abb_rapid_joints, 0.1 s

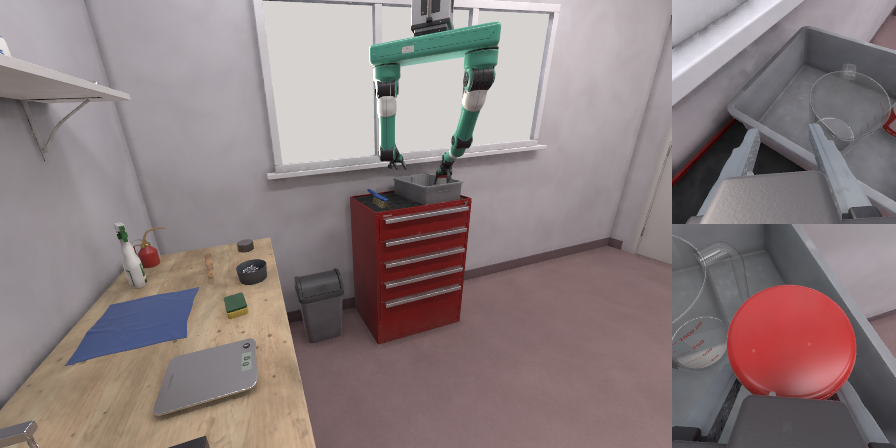R joints -19 25 45 -1 -28 2, 502 -27 108, 64 21 -74, 31 -95 0, 65. L joints 12 -2 102 19 -54 -25, 441 227 210, 76 -11 -64, -14 -99 1, 50. Torso joints 624. Base. Camera -1465 -211 511, 84 42 -33, 43 -90 -6
T_ROB_R: MoveAbsJ [-19.3,25.1,45.0,-1.3,-28.1,2.1], vmax, fine, tool0;
T_ROB_R: g_MoveTo 65.2;
T_ROB_L: MoveAbsJ [12.0,-1.6,102.0,19.4,-53.6,-24.7], vmax, fine, tool0;
T_ROB_L: g_MoveTo 49.6;
Set_torso [624.1];
Set_base [0.0,0.0,0.0];

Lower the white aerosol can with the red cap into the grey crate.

T_ROB_R: MoveAbsJ [-19.4,26.5,39.8,-1.9,-24.7,2.8], vmax, fine, tool0;
T_ROB_R: g_MoveTo 51.0;
T_ROB_L: MoveAbsJ [12.1,-1.9,102.1,19.7,-53.1,-25.2], vmax, fine, tool0;
